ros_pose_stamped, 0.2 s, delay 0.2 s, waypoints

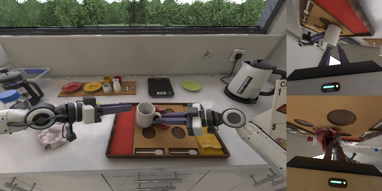R 477 -97 71, 35 85 -39, -92 38 0, 14. L 490 48 140, 44 -83 -34, 72 55 -41, 30. Base. Head -3 39. Camera 155 -4 468, 78 -4 -63, -5 -100 0
right_pose: {position: {x: 0.4771, y: -0.0967, z: 0.0710}, orientation: {x: -0.463, y: 0.693, z: 0.309, w: 0.460}}
right_gripper: {position: 0.0138}
left_pose: {position: {x: 0.4897, y: 0.0476, z: 0.1396}, orientation: {x: 0.255, y: 0.780, z: -0.399, w: 0.410}}
left_gripper: {position: 0.0302}
base: {forward: 0.0000, left: 0.0000, turn_left: 0.000}
head: {pan: -0.053, tilt: 0.680}

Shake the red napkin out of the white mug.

right_pose: {position: {x: 0.4768, y: -0.0970, z: 0.0726}, orientation: {x: -0.460, y: 0.692, z: 0.311, w: 0.461}}
right_gripper: {position: 0.0002}
left_pose: {position: {x: 0.4766, y: 0.0530, z: 0.1570}, orientation: {x: 0.331, y: 0.669, z: -0.339, w: 0.573}}
base: {forward: 0.0000, left: 0.0001, turn_left: 0.001}
head: {pan: -0.064, tilt: 0.684}
